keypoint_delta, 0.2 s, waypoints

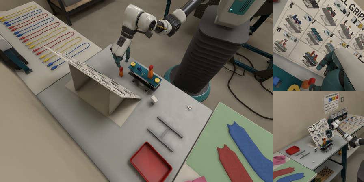R -61 501 457, 0 100 1, -65 1 -76, 22, tips 15 21 124, 15 73 125, 7 44 73, -10 41 64, -22 40 57. Base. Camera 630, 2 87 50, 100 -2 0

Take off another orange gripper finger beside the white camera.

R582449465496500495502499502t500500500i500500500m500500500r500499502l500500501 B500500500
